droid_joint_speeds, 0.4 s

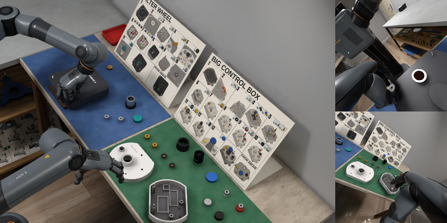R joints 73 121 -60 120 -78 60 -156, 465 -318 1073, 0 0 -100, 100 0 0, 96, tips 17 -13 122, 29 106 123, 6 107 125, -18 107 121. L joints 77 61 -68 98 126 -107 -114, 482 183 928, 1 1 -100, 99 14 1, 27, tips 16 -25 123, 25 -68 124, 6 -69 124, -13 -40 67. Torso joints 579. Base. Camera 291 -1117 2180, 30 64 -71, 93 -35 8

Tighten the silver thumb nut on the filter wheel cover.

[0.00, 0.00, -0.02, 0.01, -0.01, -0.02, 0.00, 0.00, 0.000, 0.000, 0.000, 0.000, 0.000, 0.000, 0.000, 0.000, 0.000, 0.000, 0.000, 0.000, -0.14, 0.49, 0.02, 0.26, 0.23, 0.91, 1.14, 0.71, 0.000, 0.000, 0.000, 0.000, 0.000, 0.000, 0.000, 0.000, 0.000, 0.000, 0.000, 0.000, 0.005, 0.000, 0.000, 0.000]
